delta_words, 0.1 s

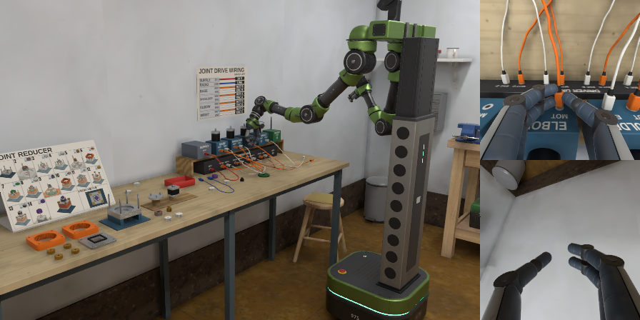R 768 273 2898, -22 59 77, -87 23 -43, 25, tips 0 -21 145, 12 20 146, -12 20 146. L 69 494 2468, -4 100 5, -73 0 -68, 6, tips 0 11 145, 12 -12 146, -12 -12 147. Base. Camera 1443, 0 24 97, 100 0 0

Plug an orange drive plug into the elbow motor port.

R right 0 close 1t500500500i500500500m500500500 L left 7 up 1 away 6 tipaway 2 tipleft 2 close 6t500486493i500511495m500513495 B500500500
